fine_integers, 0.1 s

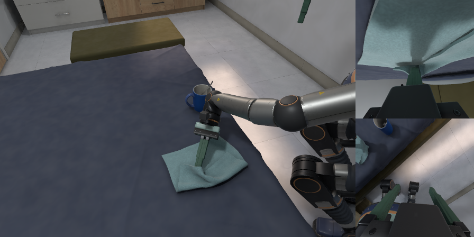R 359 -139 348, 1 0 -100, 0 -100 0, 80. L 511 394 21, -11 81 -58, -99 -14 0, 0. Camera 327 816 657, 38 -63 -68, -88 -48 -4
35851,-13930,34764,31410,-3,157,8000,51103,39381,2071,-17788,15464,9151,0

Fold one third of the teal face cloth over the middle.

35847,-13932,34792,31410,-4,156,8000,51436,40203,3149,-17488,15694,8998,0
